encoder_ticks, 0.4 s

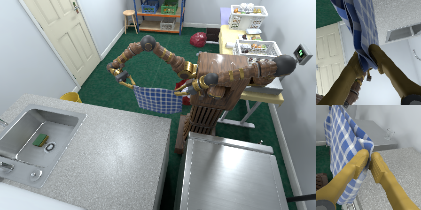R joints 170 43 -66 81 -130 114 -136, 284 -546 1150, 49 85 -18, 87 -50 0, 2. L joints 144 -4 72 99 160 17 160, 291 -260 1155, 0 -79 -62, 100 0 0, 4. Torso joints 354. Camera 876 -213 1796, -58 -17 -79, -23 97 -4
3987,2539,1293,2972,567,3346,503,2,3682,1999,2868,3175,3864,2247,3872,4,354

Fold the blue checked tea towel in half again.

3990,2532,1291,2968,572,3351,513,0,3686,2002,2874,3168,3863,2259,3877,5,331
